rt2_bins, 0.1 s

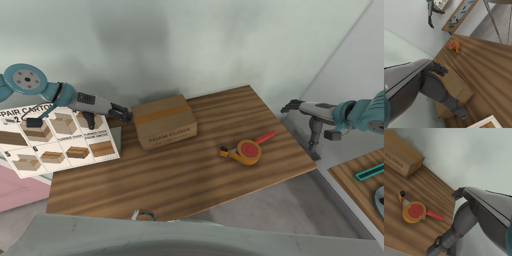R 418 -306 1084, 0 0 -100, 97 26 0, 96, tips 15 -29 113, 21 122 114, 4 123 115. L 406 303 1074, 9 3 -100, -30 96 0, 96, tips 15 12 123, 22 -105 124, 4 -107 126. Base. Head 4 54. Camera 101 6 1496, 59 4 -81, 7 -100 0

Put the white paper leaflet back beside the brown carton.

0 128 128 128 128 128 128 0 128 128 128 128 128 128 128 128 128 128 128 128 128 128 128 0 128 128 128 128 128 128 128 128 128 122 149 127 128 128
